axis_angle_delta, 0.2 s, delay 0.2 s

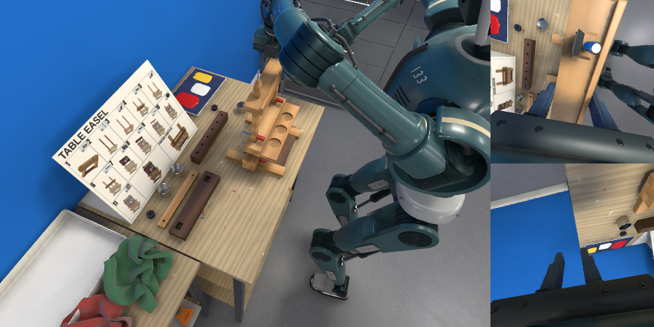R 456 -306 147, 68 1 -74, -1 100 0, 28. L 458 -26 318, 0 0 -100, -100 -1 0, 54. Base. Camera 248 690 921, 21 -53 -82, -92 -39 1

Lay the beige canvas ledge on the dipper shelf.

right position: 0.0 0.0 0.0; rotation: 0.19 -0.77 0.61 0.1
left position: -0.1 0.0 -1.1; rotation: 0.47 -0.85 0.24 0.1; gripper: 4.4
base: 0.0 0.0 0.0
